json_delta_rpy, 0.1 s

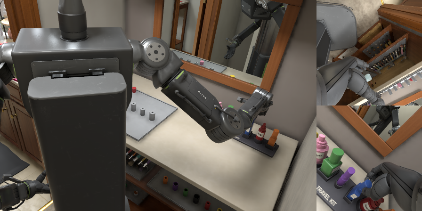R 166 -741 938, 5 -4 -100, 66 -75 6, 14, tips 12 25 104, 20 52 105, 5 51 105, -9 35 47, -18 35 43. L 145 115 815, 64 -73 22, -5 25 97, 81, tips 13 10 103, 18 -89 104, 3 -90 105, -11 -90 102, -24 -88 86. Base. Camera -620 -2 1621, 78 -28 -56, -28 -96 8

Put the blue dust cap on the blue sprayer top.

{"right": {"grip": 0.00}, "left": {"position": {"x": -0.1, "y": 0.3, "z": 0.0}}}
